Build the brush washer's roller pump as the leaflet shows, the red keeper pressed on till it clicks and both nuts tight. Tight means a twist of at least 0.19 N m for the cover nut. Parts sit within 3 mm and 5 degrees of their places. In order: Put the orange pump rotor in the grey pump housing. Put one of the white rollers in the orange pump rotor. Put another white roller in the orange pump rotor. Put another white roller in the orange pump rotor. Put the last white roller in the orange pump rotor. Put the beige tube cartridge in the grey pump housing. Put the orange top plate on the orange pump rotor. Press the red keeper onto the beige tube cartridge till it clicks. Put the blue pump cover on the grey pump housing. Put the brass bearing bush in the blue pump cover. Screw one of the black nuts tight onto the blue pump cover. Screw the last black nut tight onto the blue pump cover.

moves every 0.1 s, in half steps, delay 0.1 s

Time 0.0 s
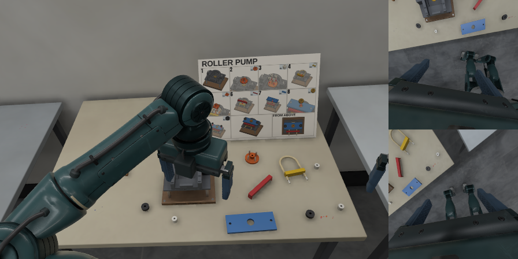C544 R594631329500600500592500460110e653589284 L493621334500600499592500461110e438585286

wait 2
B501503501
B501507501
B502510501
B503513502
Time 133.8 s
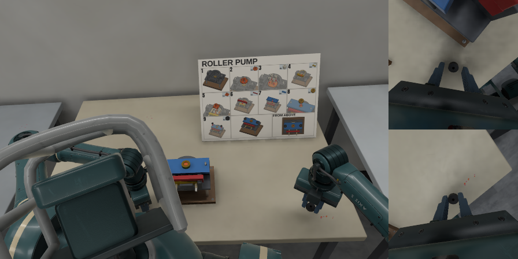C544 R569689360500600500583500444024e597641289 L447699369500600500538500407041e373642386

R411440537498466499500 L500504500500500500464
R402454540500464500500
R399458541500464500500
R396456542499464502500 L500500500
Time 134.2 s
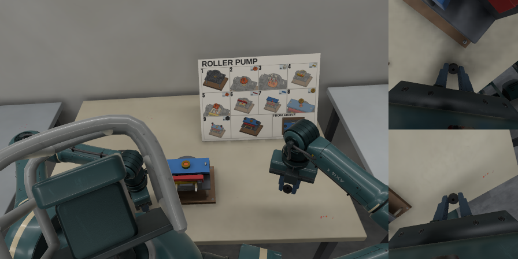C544 R550676367501600500594499466024e595637306 L447700369500600500538500407023e373643386

R396456542499464502500e454470598
R396460542500464500500e447468593
R396466542500464500500e440456584
R393474545499464502500e431456581
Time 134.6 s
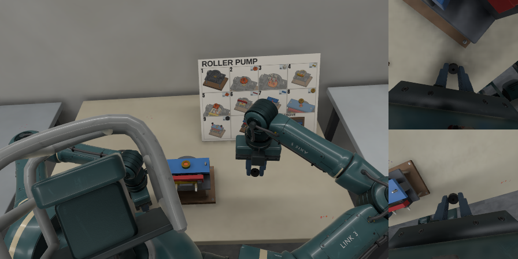C544 R525667378500600499600499495024e582628332 L447700369500600500538500407023e374643386

R391482544500464500500e423470580
R394492543502464501500e421484573
R398500543501466503500
R428512531501478503500
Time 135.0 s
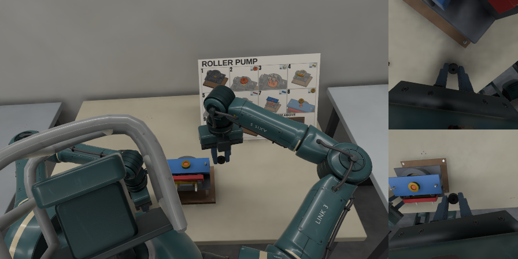C544 R502664387500600499598500521024e564623348 L446700369500600500538500407023e374643386

R461520517
R485520507502498501500
R490514505
R493510502
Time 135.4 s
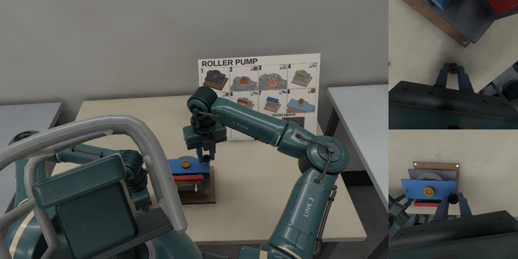C544 R496668389500600500597500526024e560625351 L447700369500600500538500407023e373643386

R497506501
hold
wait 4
R501502503
R501506503498500499500
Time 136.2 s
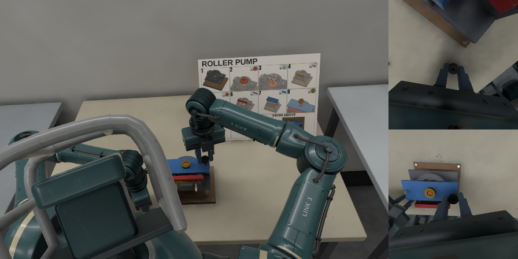C544 R496669390500600500597500526024e560625351 L447700369500600500538500407023e373643386

R499510502
R500510500
R500510500
R500510500
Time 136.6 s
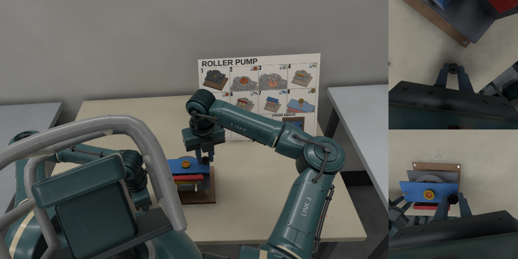C544 R496670390500600499597500526024e559626352 L447700369500600500538500407023e373643386

R500510500
R500508500
hold
R500502500
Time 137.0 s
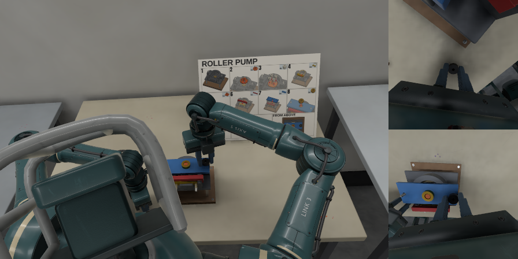C544 R496673390500600499597500526024e560627352 L447700369500600500538500407023e373643386

hold
hold
R500502500500548500500
R500500500500598500500
R500500500501618498500
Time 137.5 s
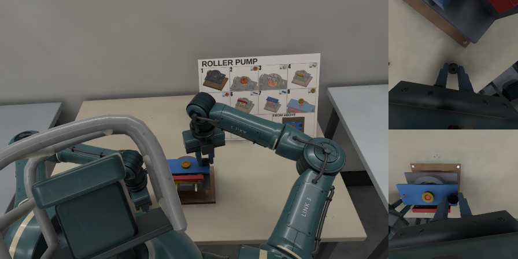C544 R496673390500600499599500513024e560627352 L447700369500600500538500407023e373643386

R500500500501618498500
R500500500500618500500e500480496
R498502499501618498500
R498502499501620498500
